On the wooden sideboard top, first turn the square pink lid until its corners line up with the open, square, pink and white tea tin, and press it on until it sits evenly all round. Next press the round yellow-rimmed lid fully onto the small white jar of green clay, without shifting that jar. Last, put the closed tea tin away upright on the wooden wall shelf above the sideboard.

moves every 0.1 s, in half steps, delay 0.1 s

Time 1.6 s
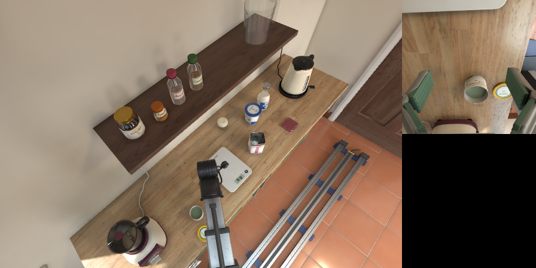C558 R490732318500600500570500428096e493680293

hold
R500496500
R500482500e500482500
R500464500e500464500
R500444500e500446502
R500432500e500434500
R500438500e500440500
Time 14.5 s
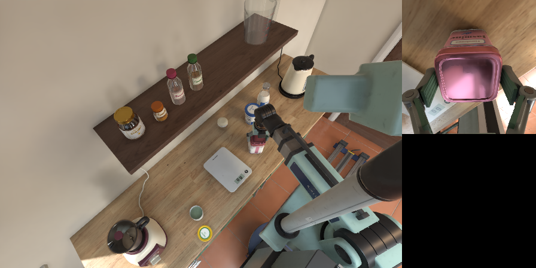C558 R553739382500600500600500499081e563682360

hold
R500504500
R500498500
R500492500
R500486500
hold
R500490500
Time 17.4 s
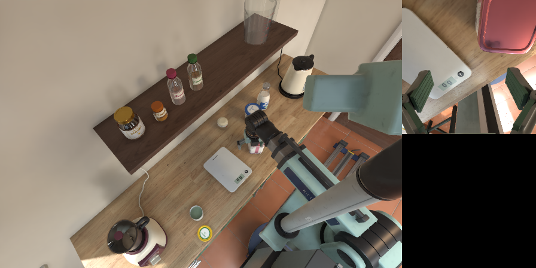C558 R537730363500600501599499512096e551674342

R415520396498482502500
R415522396500482502500
R415522396500484502500
R417522397500484502500
R417520395498484500500
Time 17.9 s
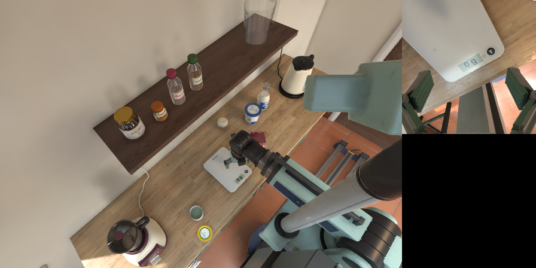C558 R519735340500600501597499525096e538678325

R417520395498484500500
R415522396498482502500
R416526399498484502500
R422532403498484502500
R429534412500486502500
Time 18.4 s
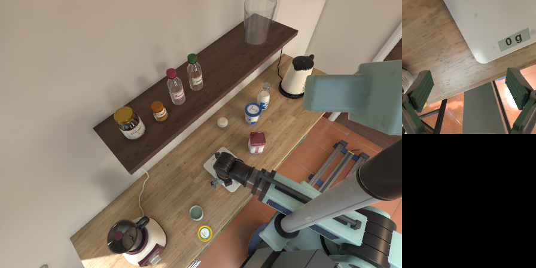C558 R504739321501600500594499535096e525682308

R443532430500488502500
R459526449500490502500
R475516471
hold
R496502496498500500500
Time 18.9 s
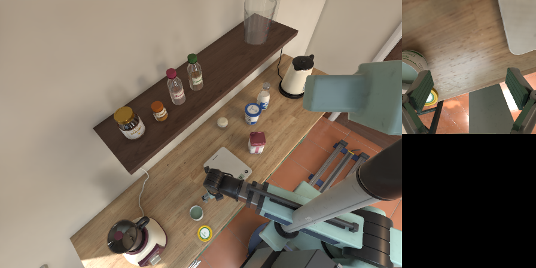C558 R495744311500600501591500541096e518685301

hold
R500500500
hold
B500500504
B500500516
B500500533
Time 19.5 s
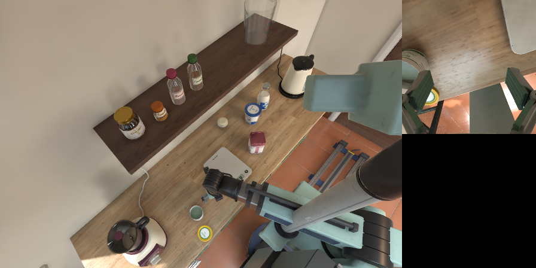C558 R495744310500600500591500541096e517685299

B500500549
B500500561
B500500568
B500500568
B500500563
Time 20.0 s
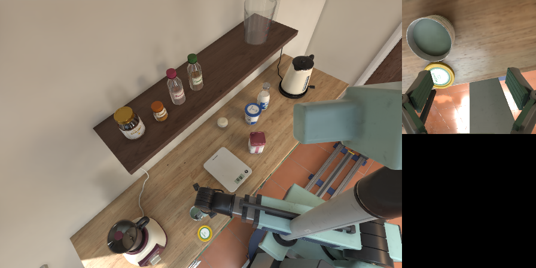C558 R485744288500600500581500559096e509685281

B500500553
B500500539
B500500522
hold
hold
